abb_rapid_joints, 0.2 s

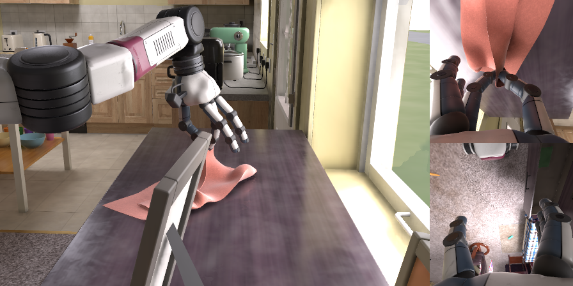R joints 143 -6 53 80 -27 -73 -33, 454 73 1229, 0 0 -100, 0 100 0, 126, tips 0 -75 145, 23 74 147, 0 74 147, -23 74 147. L joints 99 92 -114 67 105 -95 -92, -287 770 1125, -9 19 -98, -43 -89 -14, 0, tips 0 4 143, 23 -78 145, 0 -8 150, -23 -77 145. Torso joints 290. Camera 606 828 1382, -96 -4 -28, -4 100 1
T_ROB_R: MoveAbsJ [143.0,-6.3,52.7,80.3,-26.9,-72.6,-33.2], vmax, fine, tool0;
T_ROB_R: g_MoveTo 126.1;
T_ROB_R: Set_thumb [0.0,-75.3,145.1];
T_ROB_R: Set_index [23.0,73.6,146.7];
T_ROB_R: Set_middle [0.0,73.6,146.7];
T_ROB_R: Set_ring [-23.0,73.6,146.7];
T_ROB_L: MoveAbsJ [99.1,92.4,-114.0,66.7,105.0,-94.9,-91.9], vmax, fine, tool0;
T_ROB_L: g_MoveTo 0.0;
T_ROB_L: Set_thumb [0.0,4.4,143.4];
T_ROB_L: Set_index [23.0,-77.7,145.2];
T_ROB_L: Set_middle [0.0,-7.9,149.8];
T_ROB_L: Set_ring [-23.0,-77.5,145.0];
Set_torso [290.0];

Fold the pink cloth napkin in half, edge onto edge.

T_ROB_R: MoveAbsJ [143.1,-6.3,52.8,80.5,-26.9,-72.5,-33.1], vmax, fine, tool0;
T_ROB_L: MoveAbsJ [98.9,93.7,-113.9,66.1,107.0,-96.1,-93.5], vmax, fine, tool0;
T_ROB_L: Set_thumb [0.0,-7.8,137.4];
T_ROB_L: Set_index [23.0,-78.0,145.3];
T_ROB_L: Set_middle [0.0,22.0,132.4];
T_ROB_L: Set_ring [-23.0,-77.4,145.6];
